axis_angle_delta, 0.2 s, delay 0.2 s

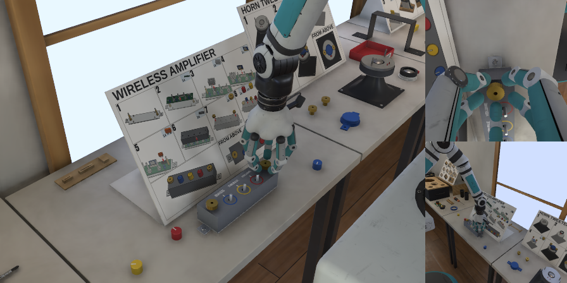R 481 -130 868, 1 0 -100, -53 85 0, 35, tips 0 -25 146, 25 -8 147, 15 21 146, -15 20 147, -24 -8 146. Base. Camera 14 549 1505, 55 -60 -58, -73 -68 0

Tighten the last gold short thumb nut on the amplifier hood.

position: 0.1 0.0 -0.5; rotation: -0.02 0.06 1.00 2.2; gripper: 3.5; index: 0.0 0.0 0.0; middle: 0.0 0.0 0.0; ring: 0.0 0.0 0.0; little: 0.0 0.0 0.0
base: 0.0 0.0 0.0
